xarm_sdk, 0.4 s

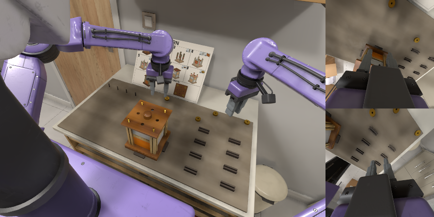R 514 -218 217, 0 0 -100, 76 -65 0, 24. L 524 74 188, 4 3 -100, 23 -97 -2, 43. Base. Camera 39 -136 626, 65 26 -71, 40 -92 3
right.set_servo_cartesian([513.7, -217.9, 217.4, 179.9, -0.2, 49.6])
right.set_gripper_position(218)
left.set_servo_cartesian([524.3, 74.1, 187.5, -179.0, -2.6, 13.5])
left.set_gripper_position(393)
base.move(0.0, 0.0, 0.0)

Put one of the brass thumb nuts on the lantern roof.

right.set_servo_cartesian([513.9, -217.5, 217.5, 179.9, -0.1, 49.7])
left.set_servo_cartesian([612.2, 84.6, 112.8, -179.6, -5.5, 22.7])
base.move(0.1, 0.0, 0.0)
